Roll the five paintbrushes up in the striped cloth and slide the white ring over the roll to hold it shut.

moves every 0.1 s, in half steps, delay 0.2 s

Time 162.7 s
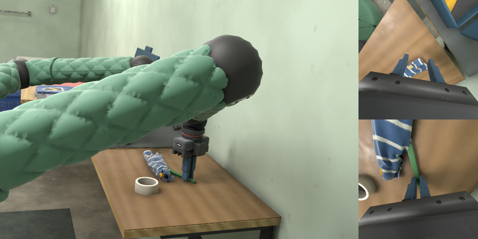C514 R517617537499600501569500572009e521519413 L473597582501600501559499580050e357561618

R499500498
hold
hold
hold
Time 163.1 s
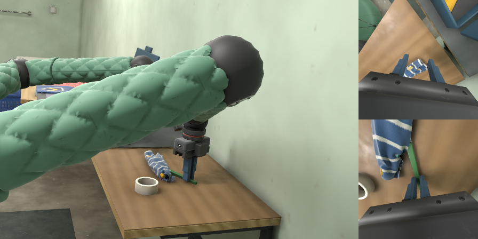C514 R517617537499600501569500572009e521519413 L473597582501600501559499580050e357561618

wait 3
L509504495500500500495
L520510495
L536520494
L546526493500500500495e527510499
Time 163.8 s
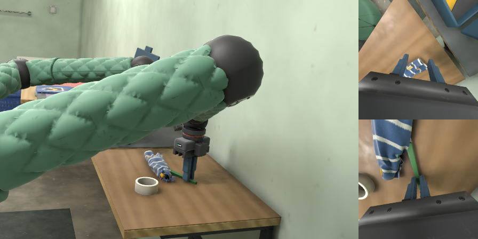C514 R517617537499600501569500572009e521519413 L474598582501600501559499580045e358561618

L555530492
L556530494500500500495
L549532493
L538530495500500500495
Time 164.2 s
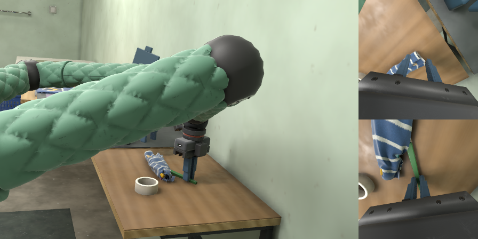C514 R517617537499600501569500572009e521519413 L485604581500600501559499580035e367561617

L523528496
L511526496502500499495
L504522495
L502520495500500500495
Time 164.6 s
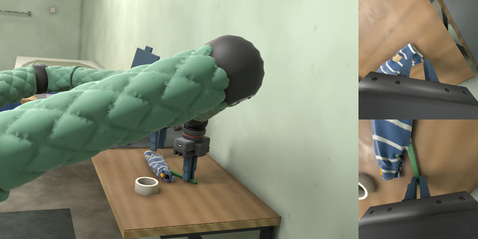C514 R517617537499600501569500572009e521519413 L492610581500600501559500580030e374563616

L501520497
L501520497500500500495
L499514498e481512504
L498508497500500500495e481510504
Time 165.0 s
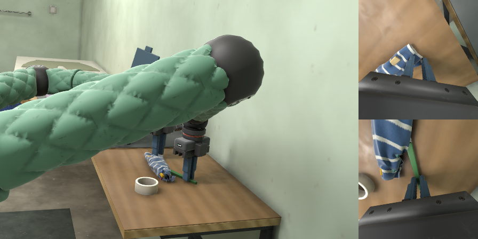C514 R517617537499600501569500572009e521519413 L492614581500600501559499580020e375565616

L498504497e483506503
L498502497500500500497e483508503
L501500497e486514503
L501498497500500500497
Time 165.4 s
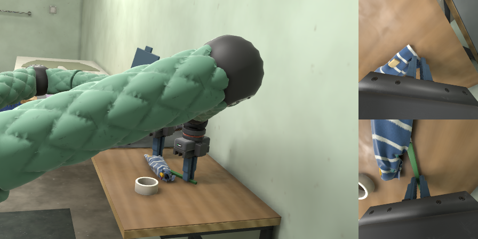C514 R517617537499600501569500572009e521519413 L492617581500600501559499580004e375565617

hold
L498502497500500500505
L501500497
hold
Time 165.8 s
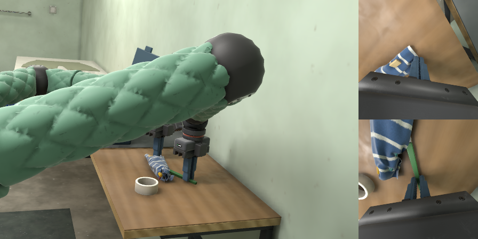C514 R517617537499600501569500572009e521518413 L492617581500600501559499581001e374565617

hold
hold
hold
hold
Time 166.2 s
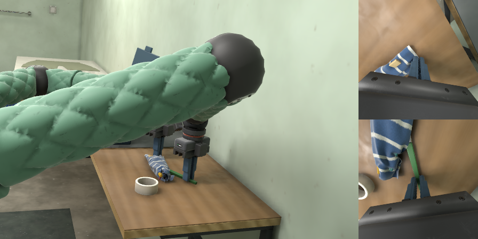C514 R517617537499600501569500572009e521518413 L492617581500600501559499581003e374565617

hold
hold
hold
hold
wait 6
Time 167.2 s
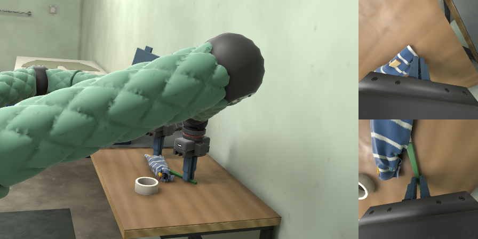C514 R517617537499600501569500572009e521518413 L492617581500600501559499581003e374565617

hold
hold
hold
hold
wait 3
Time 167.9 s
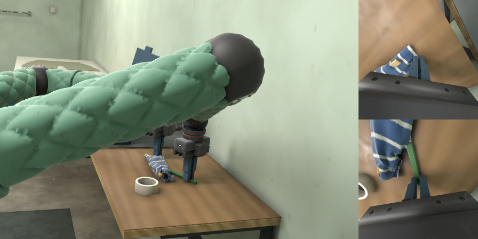C514 R517617537499600501569500572009e521518413 L492617581500600501559499581003e374565617

hold
hold
hold
hold
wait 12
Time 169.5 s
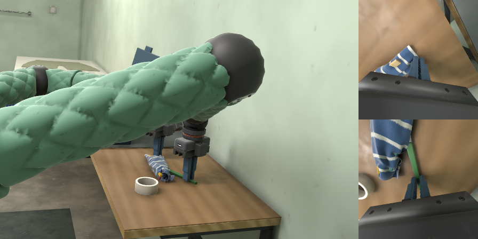C514 R517617537499600501569500572009e521518413 L492617581500600501559499581003e374565617

hold
L500502496
hold
L500504496
hold
L497502495
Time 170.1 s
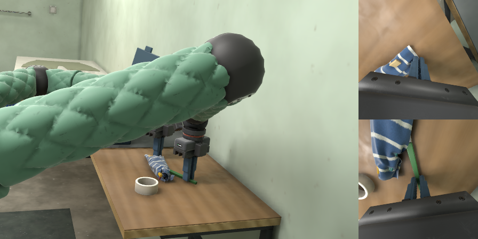C514 R517617537499600501569500572009e521518413 L492617581500600501559499581003e375565617

hold
hold
hold
hold
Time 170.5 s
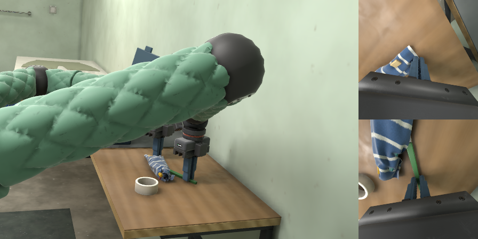C514 R517617537499600501569500572009e521518413 L492617581500600501559499581003e374565617

hold
R502500495
R503500494
R507500492
R509500488
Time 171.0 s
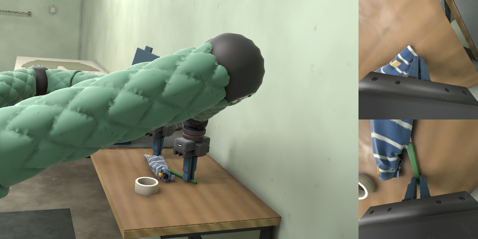C514 R517617537499600501569500572009e521518413 L492617581500600501559499581003e374565617

R511500487
R511502487
R511502487
R510502485
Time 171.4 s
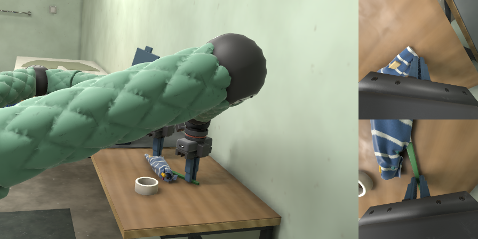C514 R519617535499600501569500572009e522518412 L492617581500600501559499581003e374565617

R510500485
R511500487
R511500487
R509502488
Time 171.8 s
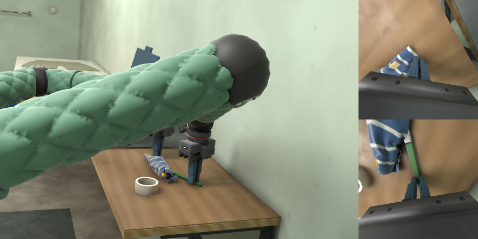C514 R521617533499600501569500572009e523519409 L492617581500600501559499581003e374565617

R507500492
R505500493
hold
hold
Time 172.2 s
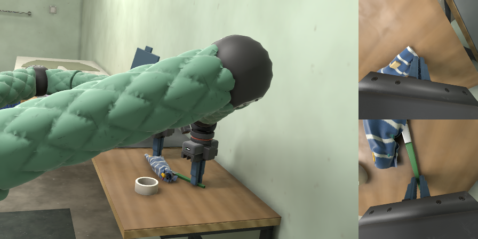C514 R523617531499600501569500572009e523519408 L492617581500600501559499581003e374565617

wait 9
R502500495
R503500494
R508500489
R513500486
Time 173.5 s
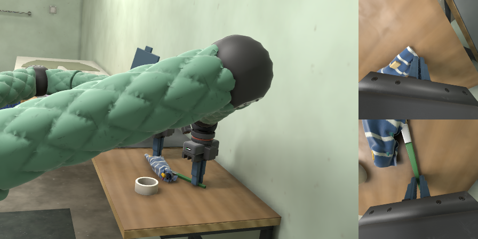C514 R524617531499600501569500572009e523519407 L492617581500600501559499581003e374565617

R514500483
R514500483
R514502483
R515502482
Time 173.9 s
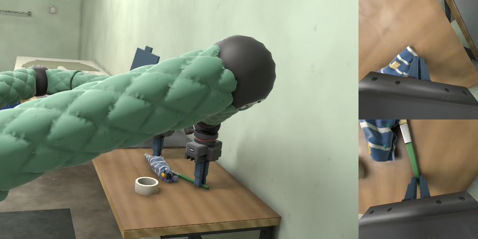C514 R526617528499600501569500572009e524519405 L492617581500600501559499581003e374565617

R515502482
R515500482
R514498483
R514494483
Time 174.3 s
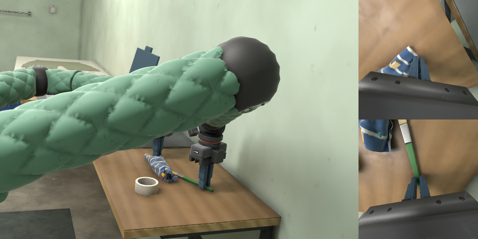C514 R529617525499600501569500572009e525519402 L492617581500600501559499581003e374565617

R515492482500502500500
R516490480500504500500
R520492475500508500500
R523494471502512499500
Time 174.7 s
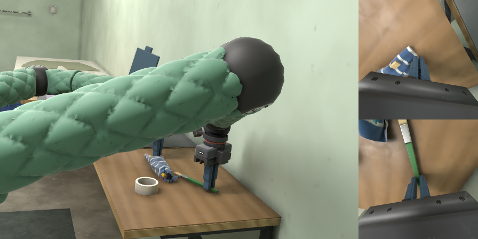C514 R532616522499600501569500572009e526519398 L492617581500600501559499581003e374565617

R524498468502516499500
R524500466500518500500
R525502463498520501500
R525502463500520500500
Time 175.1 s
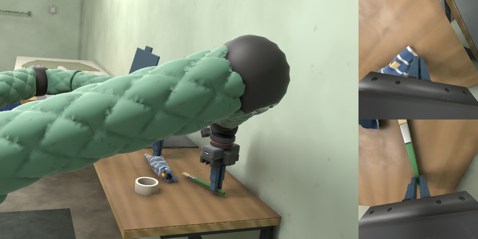C514 R536614518499600502574499567009e526518393 L492617581500600501559499581003e374565617

R523500464500520500500
R523500464500518500500
R523500464500518500500
R523502464500518500500
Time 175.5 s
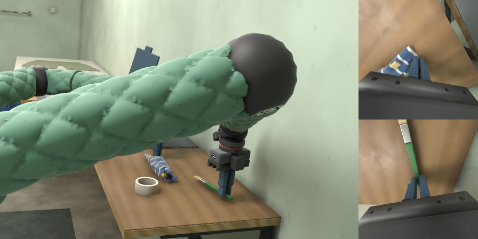C514 R542614511499600501583500556009e527517387 L492617581500600501559499581003e374565617

R521502468500516500500e497500527
R518504474500514500500
R511508482500510500500
R506512490
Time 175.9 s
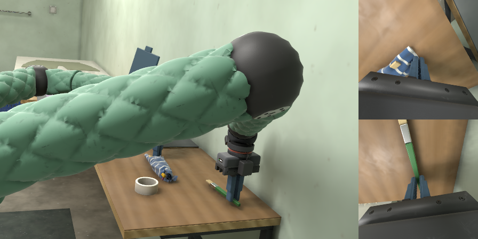C514 R547615503499600501590500543009e527516381 L492617581500600501559499581003e374565617

R502510495500502500500
R500506496
hold
hold
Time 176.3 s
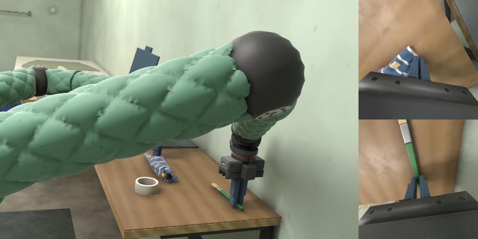C514 R549616501499600501592500538009e527516380 L492617581500600501559499581003e374565617

hold
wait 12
R501502497500500500517
hold
hold
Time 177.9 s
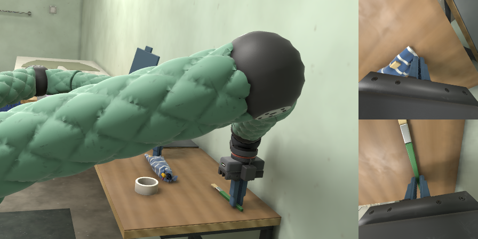C514 R548617501499600501592500538009e527516380 L492617581500600501559499581003e374565617

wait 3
R499492498
R499482498
R496470497
R493464499
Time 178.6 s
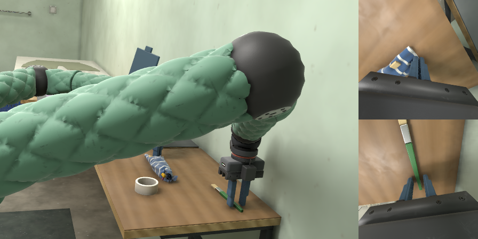C514 R549616501499600501592500538026e527516380 L492617581500600501559499581003e374565617

R478466510
R461472520
R443482529500498500500
R429488537
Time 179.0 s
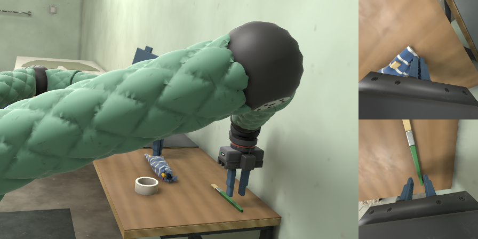C514 R546609502499600501592500538026e526513380 L492617581500600501559499581003e374565617

R424492540500498500500
R425492537500498500500
R426494539500498500500
R427494541
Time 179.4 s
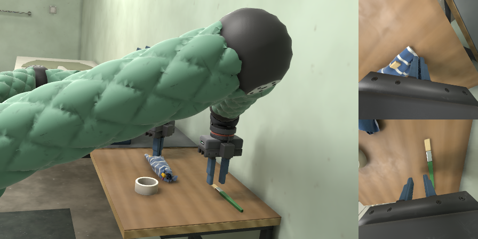C514 R532606510500600501592500539026e523509387 L492617581500600501559499581003e374565617

R426494544500498500500
R428494540502498499500
R433494535502498499500
R438494532
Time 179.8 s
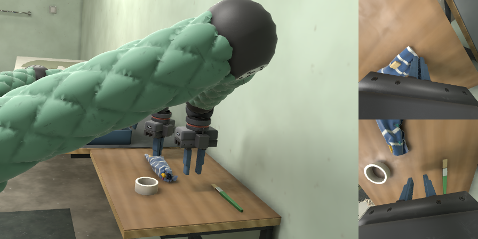C514 R518604519500600501592500540026e519505397 L492617581500600501559499581003e374565617

R455496525501498502500
R472498516
R487500505
R495500498500500500500
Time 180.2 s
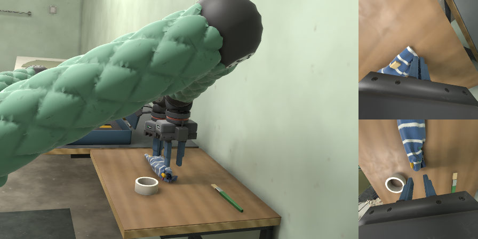C514 R504603527500600501591499542026e516503405 L492617581500600501559499581003e374565617

hold
hold
hold
R500504500500500500503
R498510501500500500497
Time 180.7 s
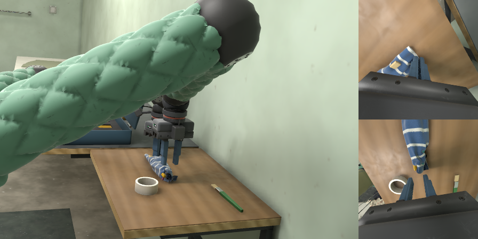C514 R502603529500600501591500542026e516503406 L492617581500600501559499581003e374565617

R495518503
R490524503
R490526503500500500508
R491526505500500500497e489520563
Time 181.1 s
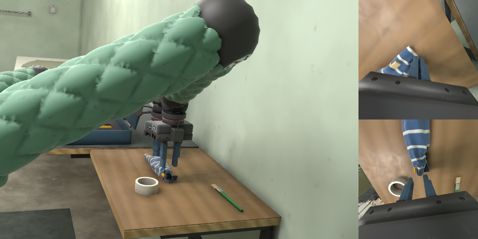C514 R501605530500600501591500542026e516503407 L492617581500600501559499581003e374565617

R493520504
R494512501
hold
R501500497502500499497
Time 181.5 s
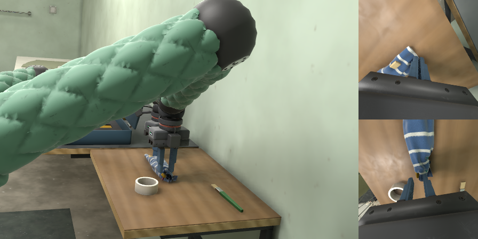C514 R499610531500600501591500542024e515505411 L492617581500600501559499581003e374565617

R501500497
R500500496500500500500
hold
hold
R499500498
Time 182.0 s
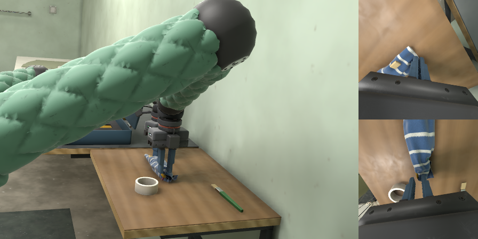C514 R499610531500600501591500542017e515505411 L492617581500600501559499581003e374565617

R496498497
R494496497
R488500495
R484504493
R487508493
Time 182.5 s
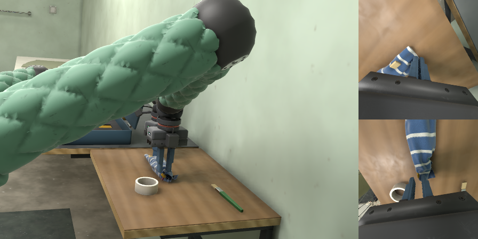C514 R498610531500600501591500542017e515504411 L492617581500600501559499581003e374565617

R493512495
R501512497
R504508500
R508504502
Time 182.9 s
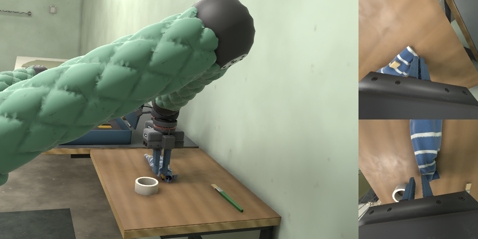C514 R496611531500600501591500542017e515504412 L492617581500600501559499581003e374565617

R510502501
R510502501
R508506502
R504510500
